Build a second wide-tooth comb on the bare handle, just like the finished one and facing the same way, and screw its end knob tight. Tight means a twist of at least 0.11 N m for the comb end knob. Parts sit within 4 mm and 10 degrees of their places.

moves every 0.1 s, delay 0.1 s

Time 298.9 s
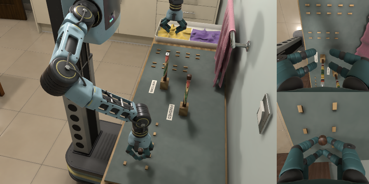C541 R508726416500600499596500473015t518484630i519515630m481506627r481494627e446626413 L553680578500600500597500477026t519521609i519479609m481479609r481521609e525623649

R511477515500478500500
R511478515500476500500
R510479516500476500500
R510479518500476500500
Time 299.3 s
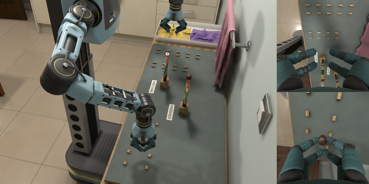C541 R512718421500600499600500496015t518484630i519515630m481506627r481494627e446624413 L553680578500600500597500477026t519521609i519479609m481479609r481521609e525623649

R509480520500476500500
R510481522500475500500
R511483522500475500500
R511484524500476500500
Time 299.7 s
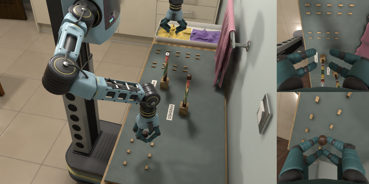C541 R516711427501600499597500525015t518484630i519515630m481506627r481494627e447624413 L553680578500600500597500477026t519521609i519479609m481479609r481521609e525623649

R509485525501476500500
R509484526501476500500
R509484526500476500500 L499499500
R509485525500476500500e517500501
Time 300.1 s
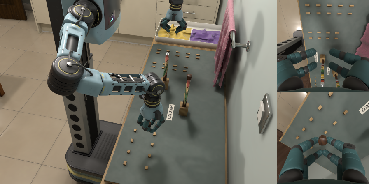C541 R520706436501600500585499552015t518484630i519515630m481506627r481494627e451625413 L554680578500600500597500477026t519521609i519479609m481479609r481521609e525623649

R509486526500475500500
R509485526500475500500
R509485526500475500500
R509485526500476500500
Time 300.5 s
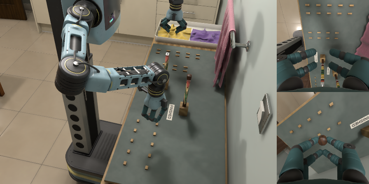C541 R523701444501600500567500575015t518484630i519515630m481506627r481494627e456625413 L554680578500600500597500477026t519521609i519479609m481479609r481521609e526624649

R509486526500476500500
R509486527500476500500
R508486527500476500500
R508486528500476500500
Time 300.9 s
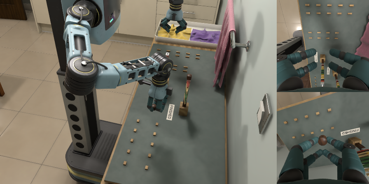C541 R527696453501600500542500591015t518484630i519515630m481506627r481494627e463625414 L554680578500600500597500477026t519521609i519479609m481479609r481521609e526624649

R507487528500476500500
R506488528500476500500
R505489528500476500500
R505488528500475500500e523497508
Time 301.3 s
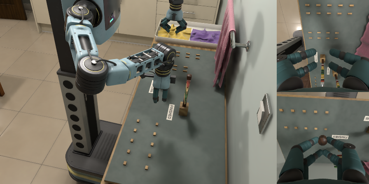C541 R530692463501600500515500599015t518484630i519515630m481506627r481494627e470626415 L554680578500600500597500477026t519521609i519479609m481479609r481521609e526624649

R504488529500475500500
R503488529500476500500
R503488530500476500500
R503488530501476500500
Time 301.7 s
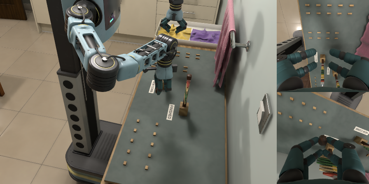C541 R532688472501600500485501599015t518484630i519515630m481506627r481494627e478625418 L554680578500600500597500477026t519521609i519479609m481479609r481521609e526624649

R504488529501475500500
R503489528501475500500
R503489528500476500500
R502489528500476500500
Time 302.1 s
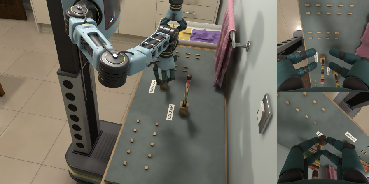C541 R534684482500600500457500590015t518484630i519515630m481506627r481494627e486625422 L554680578500600500597500477026t519521609i519479609m481479609r481521609e526624649

R502489528500476500500
R502489528500476500500
R501488527500476500500e520493517
R501488527501476500500
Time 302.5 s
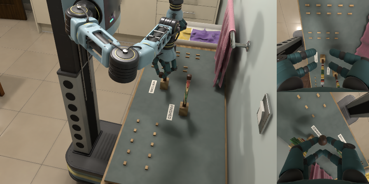C541 R535680492500600500433500574015t518484630i519515630m481506627r481494627e494624428 L554680578500600500597500477026t519521609i519479609m481479609r481521609e526624649

R500487527501475500500
R500488527500475499500
R501489527500476499500
R501490527500476499500
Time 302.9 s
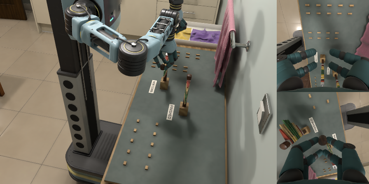C541 R536676502500600500414500552015t518484630i519515630m481506627r481494627e501622434 L554680578500600500597500477026t519521609i519479609m481479609r481521609e525623649

R501490526501476500500
R500491526500476500500
R500493525500477500500
R499496518500484500500
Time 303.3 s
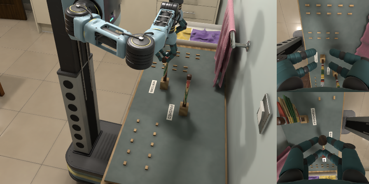C541 R537673511500600500403500525015t518484630i519515630m481506627r481494627e506621441 L554680578500600500597500477026t519521609i519479609m481479609r481521609e525623649

hold
hold
R499499499501499499500
hold
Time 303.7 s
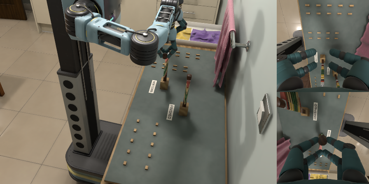C541 R537672516500600500401500511015t518484630i519515630m481506627r481494627e509620445 L554680578500600500597500477026t519521609i519479609m481479609r481521609e525623649

hold
hold
R498500500
R498500501500499500500
R499499508500492500500
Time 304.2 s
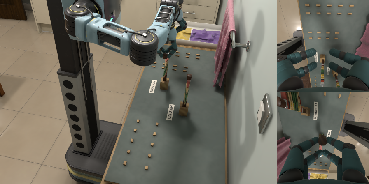C541 R537672516501600500401501511015t518484630i519515630m481506627r481494627e509620444 L554680578500600500597500477026t519521609i519479609m481479609r481521609e525623649

R500498516500484500500
R501498523500478500500
R501499526500476500500
R502501529500476500500
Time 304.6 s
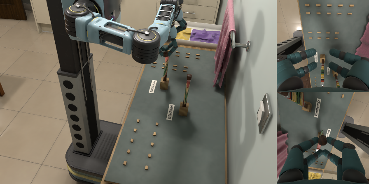C541 R538671520500600500400500496015t518484630i519515630m481506627r481494627e511620448 L554680578500600500597500477026t519521609i519479609m481479609r481521609e525623649

R502501530500476500500
R502502530500478499500
R502502528500481499500e509497528
R502502522501485499500
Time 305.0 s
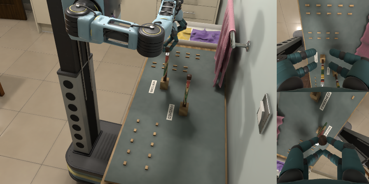C541 R539672530499600500405499468015t518484630i519515630m481506627r481494627e515620458 L554680578500600500597500477026t519521609i519479609m481479609r481521609e525623649

R501501516501490499500
R500501511501494500500
R500501508
hold
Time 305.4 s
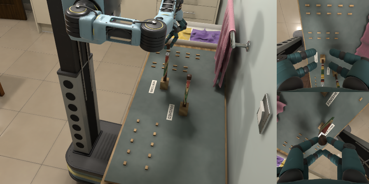C541 R540673537500600500411500455015t518484630i519515630m481506627r481494627e517620464 L554680578500600500597500477026t519521609i519479609m481479609r481521609e526624649

hold
R499500500500500499500
hold
hold
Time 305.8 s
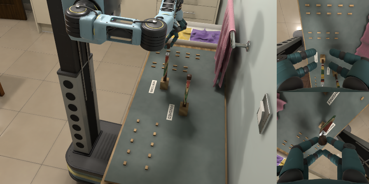C541 R541673538500600500411500454015t518484630i519515630m481506627r481494627e518620465 L554680578500600500597500477026t519521609i519479609m481479609r481521609e526624649

R498499499
hold
R499500499
R499503499498500499500
R499506499
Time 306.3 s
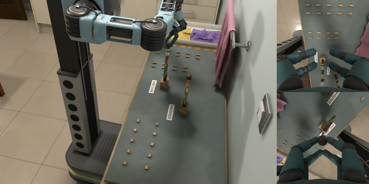C541 R541673538500600500411500454015t518484630i519515630m481506627r481494627e518620465 L554680578500600500597500477026t519521609i519479609m481479609r481521609e526624649

R498508499
R498509499
R498509499
R498508499
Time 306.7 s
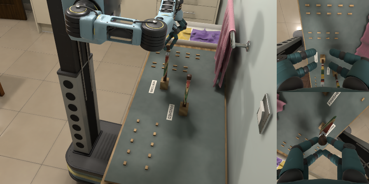C541 R541676538501600498411500454015t518484630i519515630m481506627r481494627e518620466 L554680578500600500597500477026t519521609i519479609m481479609r481521609e526624649

R498507499
R499505499
R499503499
hold
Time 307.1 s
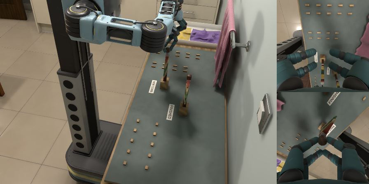C541 R541678538501600498411500454015t518484630i519515630m481506627r481494627e518622466 L554680578500600500597500477026t519521609i519479609m481479609r481521609e526624649

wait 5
R498499498
hold
hold
hold
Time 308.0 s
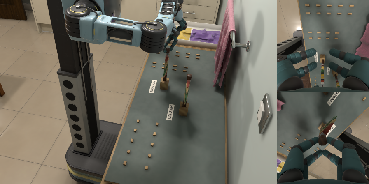C541 R540679538501600498411500454015t518484630i519515630m481506627r481494627e518622466 L554680578500600500597500477026t519521609i519479609m481479609r481521609e526624649

hold
R499500500
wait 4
R500499500t500512495i500483492
hold
hold
hold
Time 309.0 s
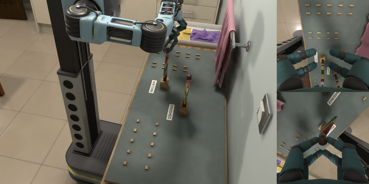C541 R541679538501600498411500454015t518484630i519515630m481506627r481494627e518622466 L554680578500600500597500477026t519521609i519479609m481479609r481521609e526624649

hold
hold
R499501499
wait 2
R498501500
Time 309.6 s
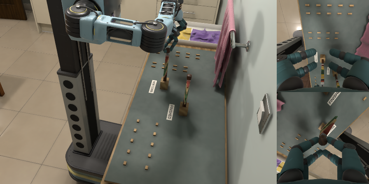C541 R541679538501600498411500454015t518484630i519515630m481506627r481494627e518622466 L554680578500600500597500477026t519521609i519479609m481479609r481521609e526624649

R498501499
R498501499
hold
R499500499
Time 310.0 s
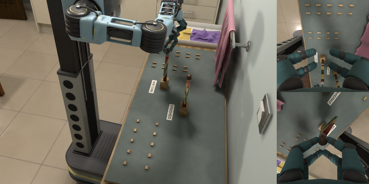C541 R541679538501600498411500454015t518484630i519515630m481506627r481494627e518622466 L554680578500600500597500477026t519521609i519479609m481479609r481521609e526624649

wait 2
R499500500500508499500
R500500500500517499500
R502499501500527499500
R504499501500533499500
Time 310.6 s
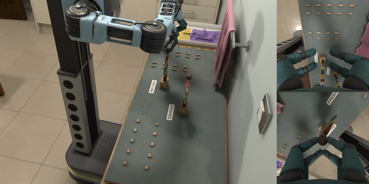C541 R541680538501600498408501461015t518484630i519515630m481506627r481494627e518623466 L554680578500600500597500477026t519521609i519479609m481479609r481521609e526624649

R505499500501537499500e501500504
R505500499501539499500
R505500499501540499500
R504499498501539499500
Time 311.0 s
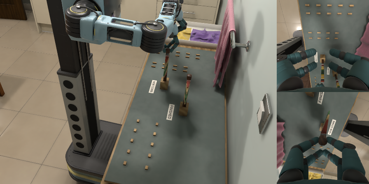C541 R543680539501600498400501502015t518484630i519515630m481506627r481494627e518623467 L554680578500600500597500477026t519521609i519479609m481479609r481521609e526624649

R504499498501539499500
R504499497500539499500
R504500497500539499500
R503500496501539499500
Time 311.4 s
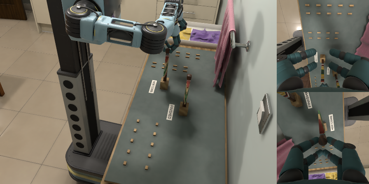C541 R545680538501600498412502547015t518484630i519515630m481506627r481494627e518624467 L554680578500600500597500477026t519521609i519479609m481479609r481521609e526624649

R502500496501539498500e499501498
R502499495501540498500t500510496
R502499494501540499500
R502499494501539499500
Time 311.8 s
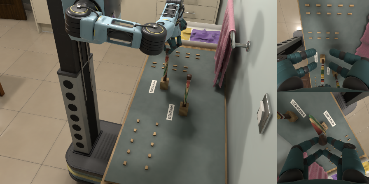C541 R546680537502600498443503582015t518484630i519515630m481506627r481494627e517625467 L554680578500600500597500477026t519521609i519479609m481479609r481521609e526623649

R501500494501539499500
R501500494500539499500
R500500494500539499500e499502496
R499499494501538499500
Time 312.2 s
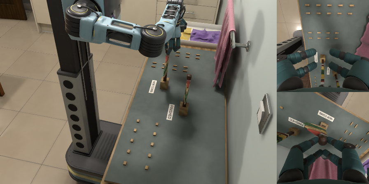C541 R547680535502600498486503599015t518484630i519515630m481506627r481494627e517626466 L554680578500600500597500477026t519521609i519479609m481479609r481521609e525623649

R498499494501534499500
R497499495501528499500
R498500496500518500500
R498500498
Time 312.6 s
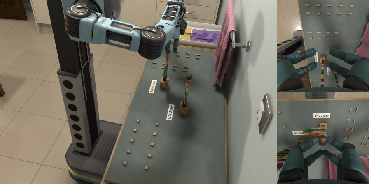C541 R547680533502600498527502596015t518484630i519515630m481506627r481494627e516627464 L554680578500600500597500477026t519521609i519479609m481479609r481521609e526623649

hold
hold
hold
R498499498500508499500
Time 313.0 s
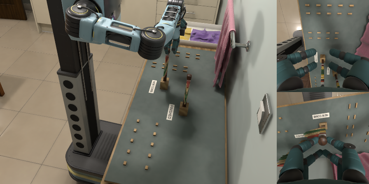C541 R547680533502600497535502594015t518484630i519515630m481506627r481494627e516628464 L554680578500600500597500477026t519521609i519479609m481479609r481521609e526623649

R497499497501518499500
R497500495501529499500
R496500494501536499500
R495500494501541499500e498502495
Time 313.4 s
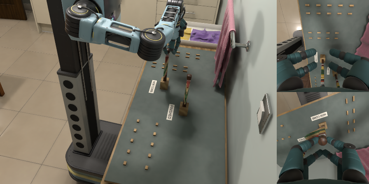C541 R547680532502600498555501584015t518484630i519515630m481506627r481494627e516628463 L554680578500600500597500477026t519521609i519479609m481479609r481521609e526623649

R494499495501542499500
R494499496501543499500
R494499496501543499500
R493499496500543499500
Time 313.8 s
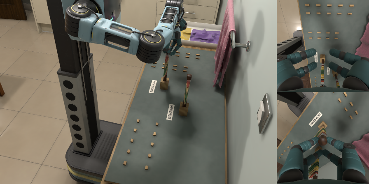C541 R545680531502600498588499547015t518484630i519515630m481506627r481494627e515630461 L554680578500600500597500477026t519521609i519479609m481479609r481521609e525623649

R493499496500542499500
R492500497501542499500
R492500498501542499500
R492500500501543499500e499506500
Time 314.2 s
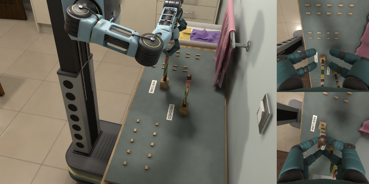C541 R543680530502600497600498498015t518484630i519515630m481506627r481494627e514632460 L554680578500600500597500477026t519521609i519479609m481479609r481521609e525623649

R492500501501543499500
R492500502501543499500
R492500503501542499500
R493500503500542499500e501500503
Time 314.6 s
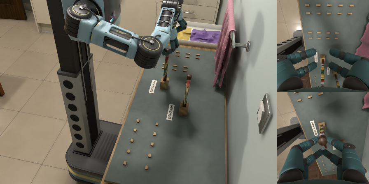C541 R541680530501600498586498450015t518484630i519515630m481506627r481494627e514635460 L554680578500600500597500477026t519521609i519479609m481479609r481521609e525624649

R494500504500543499500e502494503
R495500504501543499500
R496500504501542499500
R496500504501537499500
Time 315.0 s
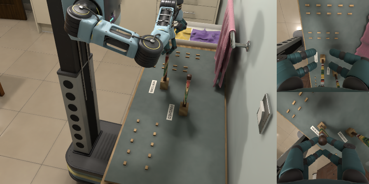C541 R539680532501600497551497414015t518484630i519515630m481506627r481494627e514634461 L554680578500600500597500477026t519521609i519479609m481479609r481521609e525623649

R497500503500530499500
R497500502500519499500
hold
hold
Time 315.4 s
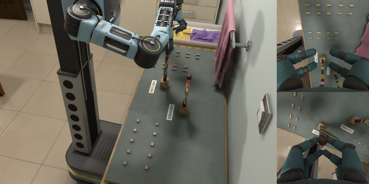C541 R539680533501600497520497402015t518484630i519515630m481506627r481494627e514637463 L554680578500600500597500477026t519521609i519479609m481479609r481521609e526623649

hold
hold
Rt500505499i500491497m500497499r500503499
Rt500501500i500501500m500499500r500499500
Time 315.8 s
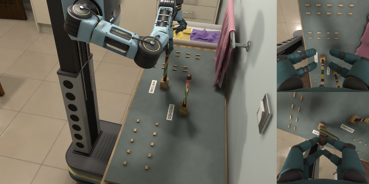C541 R539680533501600497519497402015t518484630i519515630m481506627r481494627e514637463 L554680578500600500597500477026t519521609i519479609m481479609r481521609e526623649

Rt500498500i500502500m500502500r500498500
Rt500496500i500504500m500504500r500496500
Rt500493500i500506500m500511502r500491502
Rt500493500i500506500m500513503r500489503
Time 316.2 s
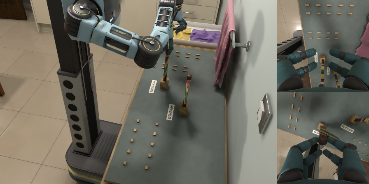C541 R539680533501600497519497402021t518481630i519518630m481508627r481490627e514637463 L554680578500600500597500477026t519521609i519479609m481479609r481521609e525623649

Rt500497500m500512503r500489503
Rm500509502r500492502
R499499498500493500500i500501501r500494502
R500499496500480500500m500503501e502493496
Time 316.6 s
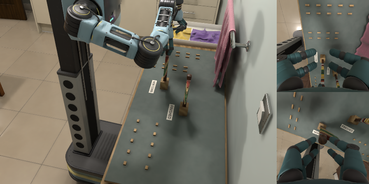C541 R539680533501600497520497402031t518476630i519524630m481521630r481479630e514637463 L554680578500600500597500477026t519521609i519479609m481479609r481521609e525623649

R501499494500463501500m500502501
R503499492499448501500r500499500
R505499492499438502500
R507499493499433502500
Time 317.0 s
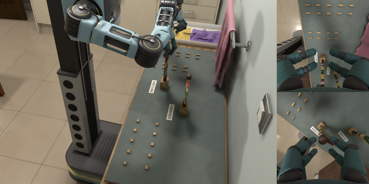C541 R540680531502600497560497420031t518476630i519524631m481524631r481476631e514634461 L554680578500600500597500477026t519521609i519479609m481479609r481521609e526624649

R508500495499431502500e502487497
R509500496499431501500
R509499498499430501500
R509499500499430502500
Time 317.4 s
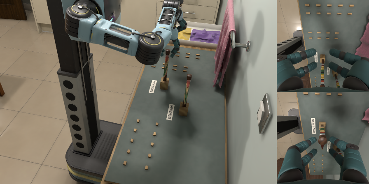C541 R543680530502600497599498489031t518476630i519524631m481524631r481476631e515630460 L554680578500600500597500477026t519521609i519479609m481479609r481521609e525623649

R508499503499431502500
R507499505499431502500
R507498507499431501500e504490509
R505498508499431501500
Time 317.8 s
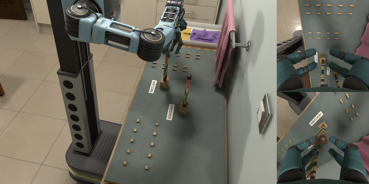C541 R546680531501600497575501566031t518476630i519524631m481524631r481476631e516628461 L554680578500600500597500477026t519521609i519479609m481479609r481521609e526623649

R503498510499430501500
R500499510499431501500
R498499510499431501500
R496499509499431502500
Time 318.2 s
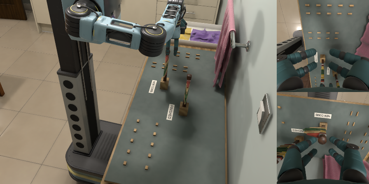C541 R548680535502600498503502600031t518476630i519524631m481524631r481476631e517625465 L554680578500600500597500477026t519521609i519479609m481479609r481521609e525623649

R494499508499430502500e503493508
R492499507499430502500 Le500499501
R491500506499431501500
R490500504499431501500
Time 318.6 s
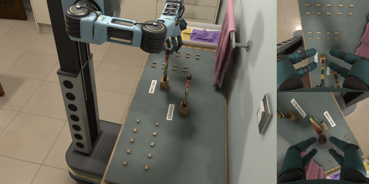C541 R546679538501600498428503570031t518476630i519524631m481524631r481476631e518623467 L554680578500600500597500477026t519521609i519479609m481479609r481521609e526624649

R489500503499431501500
R489499500499431502500
R489499498499436502500
R490500497499444501500
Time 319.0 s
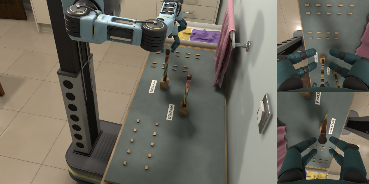C541 R543679539501600498400501495031t518476630i519524631m481524631r481476631e518622467 L554680578500600500597500477026t519521609i519479609m481479609r481521609e526623649

R493500497499460501500
R495500498500477500500
hold
hold
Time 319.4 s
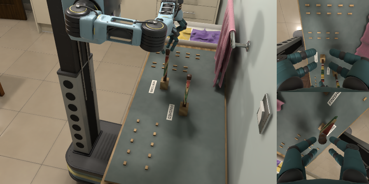C541 R541680538502600498412500452031t518476630i519524631m481524631r481476631e518621466 L554680578500600500597500477026t519521609i519479609m481479609r481521609e526623649

hold
R499499499
hold
R499500499501500501500
R499501499502500501500t500505501i500493500m500494500r500506500
Rt500511501i500488500m500488500r500512500
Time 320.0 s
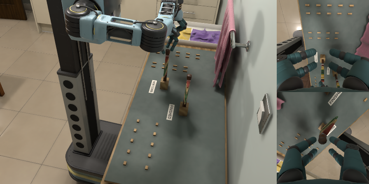C541 R541680538501600498413500452031t518477631i519524631m481524631r481476631e518621466 L554680578500600500597500477026t519521609i519479609m481479609r481521609e526623649

R499501499t500508501i500491500m500491500r500509500
Rt500504499i500492498m500493498r500507498
Rt500507496i500486494m500489495r500511495
Rt500512494i500479490m500483492r500516492
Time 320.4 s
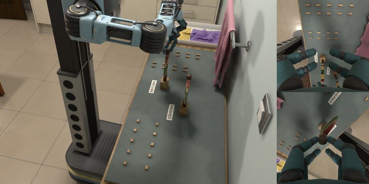C541 R541680538501600500413500452017t518483632i519517632m481514630r481487630e517622465 L554680578500600500597500477026t519521609i519479609m481479609r481521609e526623649

Ri500481491
Rt500513495i500480492r500510496
hold
hold
